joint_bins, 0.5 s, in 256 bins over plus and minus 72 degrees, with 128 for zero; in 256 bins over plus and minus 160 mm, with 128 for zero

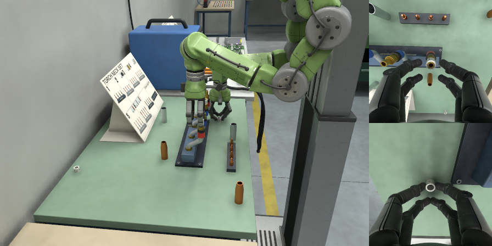R joints -2 -35 14 107 138 104 146, 263 -230 21, 1 -16 -99, 100 7 0, 15, tips 18 -15 146, 18 16 146, -18 5 147, -18 -6 147. L joints -19 -38 50 98 124 143 52, 333 111 165, 0 0 -100, 0 100 0, 34, tips 18 25 147, 18 -25 147, -18 -25 147, -18 25 146. Torso joints 847. Base. Camera 230 1089 652, 13 -88 -45, -99 -13 -3

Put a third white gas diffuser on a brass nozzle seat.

127 124 133 134 123 138 123 0 128 131 127 128 126 127 128 125 126 128 130 126 129 124 141 124 119 140 118 70 128 128 128 128 128 128 128 128 128 128 128 128 128 128 128 128
